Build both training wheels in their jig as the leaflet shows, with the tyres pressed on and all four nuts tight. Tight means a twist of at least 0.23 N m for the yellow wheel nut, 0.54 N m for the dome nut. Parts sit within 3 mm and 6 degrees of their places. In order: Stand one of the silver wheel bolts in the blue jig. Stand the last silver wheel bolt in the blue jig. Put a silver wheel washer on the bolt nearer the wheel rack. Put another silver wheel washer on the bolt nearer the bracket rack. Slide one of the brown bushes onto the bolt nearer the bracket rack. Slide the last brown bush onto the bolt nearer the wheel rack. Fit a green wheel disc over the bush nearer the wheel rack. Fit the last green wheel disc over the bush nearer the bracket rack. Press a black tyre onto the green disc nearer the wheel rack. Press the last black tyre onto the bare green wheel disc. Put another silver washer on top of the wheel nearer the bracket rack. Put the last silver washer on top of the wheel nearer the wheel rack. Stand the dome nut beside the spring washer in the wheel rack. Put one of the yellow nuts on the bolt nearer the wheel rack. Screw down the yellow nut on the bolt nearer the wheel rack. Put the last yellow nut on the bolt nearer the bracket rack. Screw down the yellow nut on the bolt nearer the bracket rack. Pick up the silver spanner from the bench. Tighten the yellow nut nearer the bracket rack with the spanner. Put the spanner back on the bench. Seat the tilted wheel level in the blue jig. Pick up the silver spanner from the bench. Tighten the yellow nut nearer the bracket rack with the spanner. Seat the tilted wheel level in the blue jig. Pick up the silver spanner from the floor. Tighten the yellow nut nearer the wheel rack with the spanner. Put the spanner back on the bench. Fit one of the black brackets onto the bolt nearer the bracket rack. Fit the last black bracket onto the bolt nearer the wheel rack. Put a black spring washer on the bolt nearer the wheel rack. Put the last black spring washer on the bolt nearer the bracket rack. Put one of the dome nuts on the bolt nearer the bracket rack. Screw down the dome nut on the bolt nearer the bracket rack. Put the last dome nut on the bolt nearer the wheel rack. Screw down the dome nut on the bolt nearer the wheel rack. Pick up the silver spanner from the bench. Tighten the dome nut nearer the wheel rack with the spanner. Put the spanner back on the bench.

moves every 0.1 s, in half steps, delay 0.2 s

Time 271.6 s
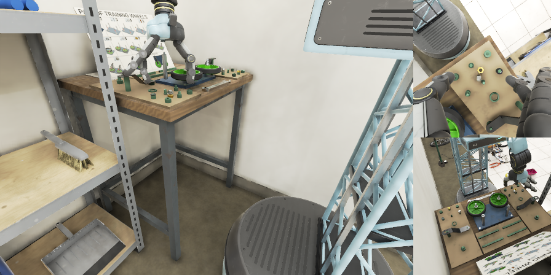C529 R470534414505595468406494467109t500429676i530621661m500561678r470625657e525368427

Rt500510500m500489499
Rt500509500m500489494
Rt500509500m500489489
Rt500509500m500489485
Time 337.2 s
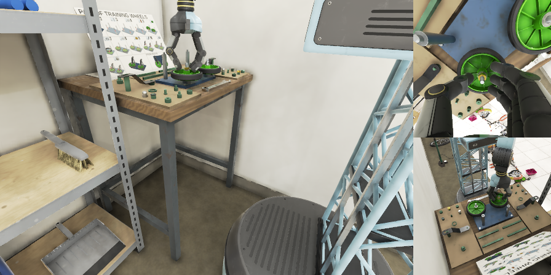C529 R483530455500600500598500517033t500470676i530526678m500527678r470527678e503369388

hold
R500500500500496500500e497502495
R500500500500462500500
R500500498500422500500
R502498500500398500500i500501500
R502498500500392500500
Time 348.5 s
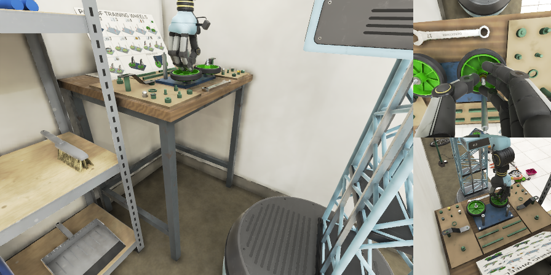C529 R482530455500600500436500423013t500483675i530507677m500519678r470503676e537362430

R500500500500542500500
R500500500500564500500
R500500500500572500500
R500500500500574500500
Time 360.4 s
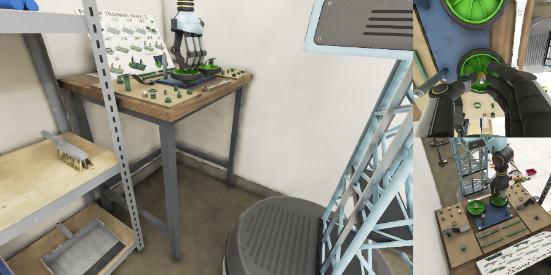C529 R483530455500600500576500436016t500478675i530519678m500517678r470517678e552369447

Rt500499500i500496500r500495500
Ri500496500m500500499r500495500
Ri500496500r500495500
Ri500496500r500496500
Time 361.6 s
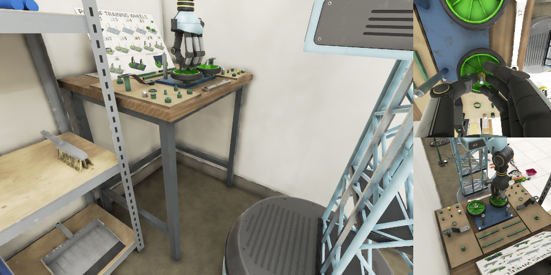C529 R483530455500600500576500436013t500480675i530509677m500517678r470505677e552369447

R502500500500504500500m500494498r500498499
R502500500500528500500
R500500500500560500500i500499500
R500500500500578500500
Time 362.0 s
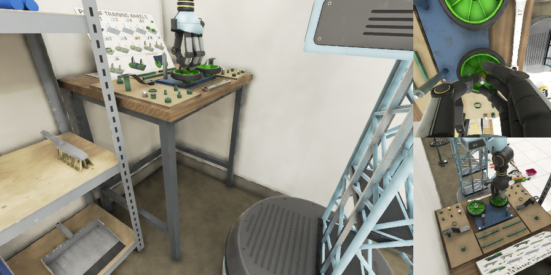C529 R483530455500600500572500430013t500481675i530507676m500517678r470503676e552368447

R500502500500582500500t500504499m500496499
R502508500500582500500
R502506500498580498500t500499502i500501502m500498501r500504502
R500506498498554498500t500501502i500500502m500496501
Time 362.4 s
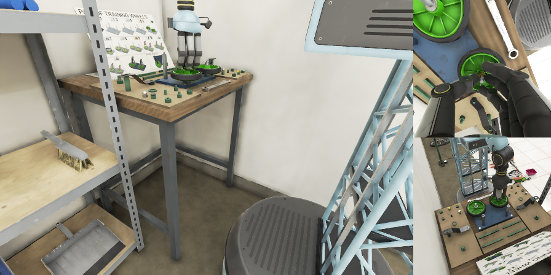C529 R482529455499600500524500403011t500482674i530507676m500517678r470503676e547365440

Rt500502501
R502508500500504500500t500504501m500494500
Rt500505500m500493499
Rt500505500m500492499
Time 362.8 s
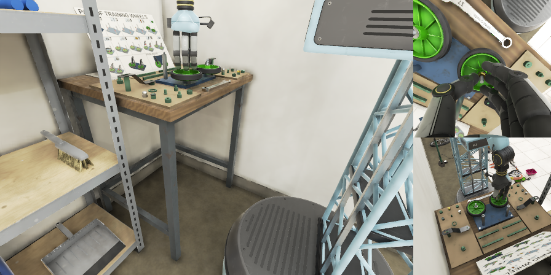C529 R482529455500600500500500400010t500482676i530507678m500516679r470506678e544364437

Rt500506500
R500512498500500500500m500491498
R500512498500520500500t500507499m500490498
R500512498500546500500t500508499
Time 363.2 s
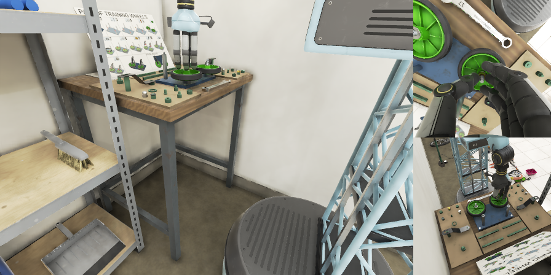C529 R483529455500600500499500400011t500483677i530507678m500517680r470506678e545364437

R500512498498562500500t500505498i500499500m500493498r500499500
R500512498498566500500t500509497i500497499m500491497r500498499
R500512498498566500500t500512495i500496498m500489496r500496498
R498512498500564500500
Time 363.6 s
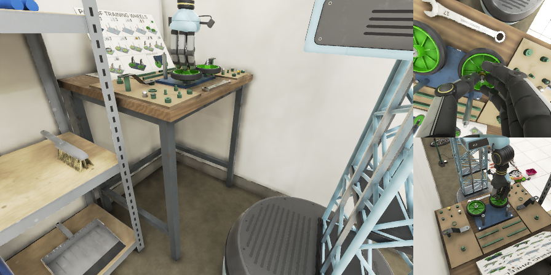C529 R482529455499600500463500407011t500483677i530506678m500517680r470506678e541362433

R498512498500546500500
hold
hold
hold
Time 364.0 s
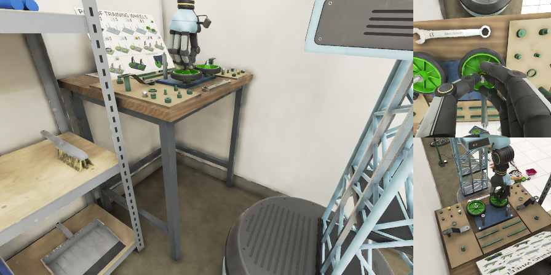C529 R482529455499600501436500423011t500484677i530503677m500518680r470503676e538361429

Rt500507497i500503501m500492497r500504501
Rt500497499i500513502m500500498r500514502
Rt500489499i500519501m500507497r500520501
Rt500488500i500519501m500508498r500519501
Ri500514500r500513500
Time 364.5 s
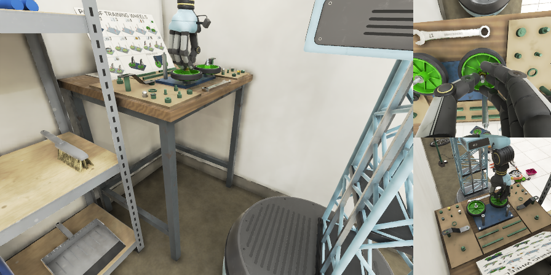C529 R482529455500600501436500423012t500483676i530509678m500518679r470510677e538362429

Rt500494500
Rr500503500
Rt500499500m500501500
hold
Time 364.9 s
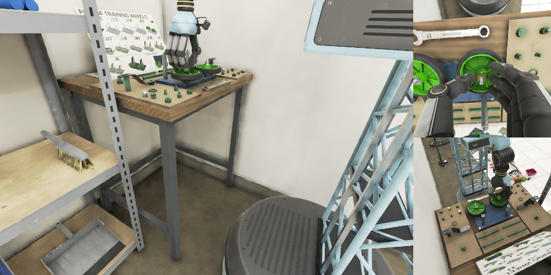C529 R482530455500600500436500423031t500472676i530526678m500526678r470525678e538362430

hold
hold
R502500500
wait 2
R500500500498496502500
R500500500495490503500
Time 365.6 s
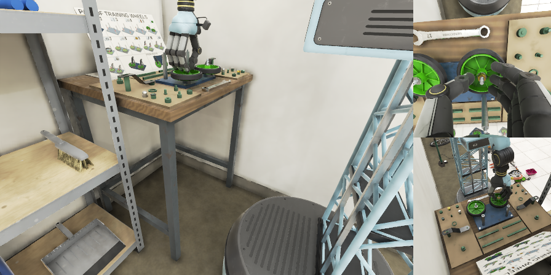C529 R483530455499600500436500423032t500471676i530527678m500527678r470526678e538362430

R500500502495486503500
R500500500495486505500
R500500500495490503500
R502500500
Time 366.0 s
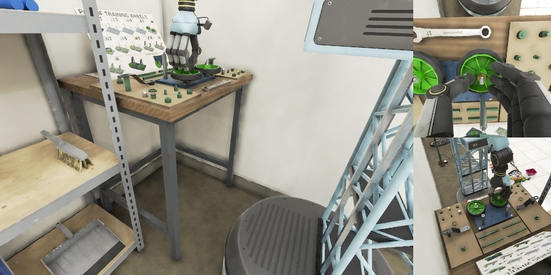C529 R482530455498600498441497419032t500471676i530527678m500527678r470526678e541363433

hold
hold
hold
Rt500503500i500497500m500497500r500498500
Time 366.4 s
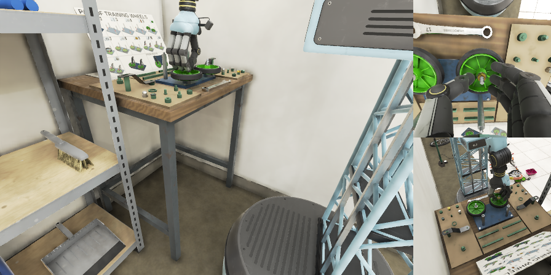C529 R482530455497600496444495417032t500471676i530527678m500527678r470526678e542363435

R500502500t500505500i500495500m500495500r500496500
Rt500505500
Rt500505500i500495500m500495500r500496500
Rt500505500i500495500m500495500r500496500
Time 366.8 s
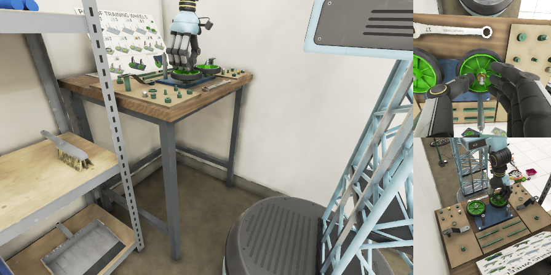C529 R482530455497600496444495417026t500474676i530524678m500524678r470524678e542364435

Rt500505500i500495500m500495500r500496500
Rt500505500i500495500m500495500r500496500
Rt500502500i500495500m500495500r500496500
Rt500499500i500495500m500495500r500496500
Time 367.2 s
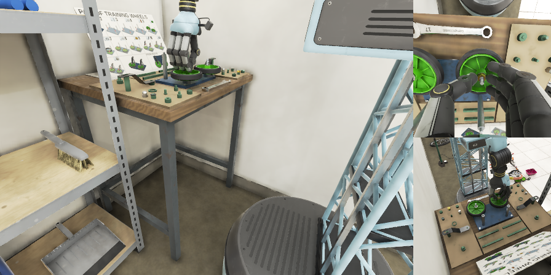C529 R482530455497600496444495417016t500479676i530518678m500518678r470519678e542364435

Rt500499500i500495500m500494500r500496500
Ri500495500m500494500r500496500
Ri500495500m500493499r500496500
Ri500495500m500493499r500496500
